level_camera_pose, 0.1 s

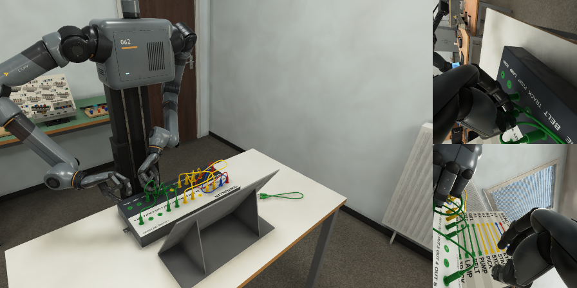R -315 588 721, 69 66 -30, 72 -60 35, 25, tips 17 26 124, 25 67 124, 6 67 124, -13 40 66. L -247 663 868, 43 77 -47, 80 -9 59, 4, tips 17 -35 124, 24 -55 124, 6 -55 125, -14 -43 57. Base. Camera 763, 1 46 89, 100 -2 0
R421647430569566470572440535025t500500500i500500500m500500500r500500500 L438666467543577453580491559004t500500500i500500500m500500500r500500500 B500500500

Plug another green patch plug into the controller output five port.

R421647430569566471572440535025t500499500 L439667466542580456581490558000t500490497i500503499m500506497r500501501
